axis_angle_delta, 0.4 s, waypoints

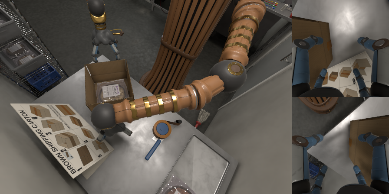R 500 -300 1031, 15 15 -98, 99 1 15, 149, tips 0 -84 179, 86 1 179, 0 85 179, -85 0 179. L 811 22 1032, -14 -15 -98, -3 99 -15, 152, tips 0 85 179, 85 0 179, 1 -86 179, -84 0 179. Base. Camera 904 208 1700, -41 -18 -89, -56 82 9

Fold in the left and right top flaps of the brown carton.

right position: -0.3 -0.3 4.9; rotation: 0.02 0.80 0.60 0.5; gripper: 15.0; thumb: 0.0 0.0 0.0; index: -0.1 -0.1 0.0; middle: 0.0 0.0 0.1; ring: 0.0 0.0 0.0
left position: 0.3 0.3 5.0; rotation: 0.57 -0.69 0.44 0.2; gripper: 15.1; thumb: 0.0 0.0 0.0; index: 0.0 0.0 0.0; middle: -0.1 0.1 0.0; ring: 0.0 0.0 0.1
base: 0.0 0.0 0.0
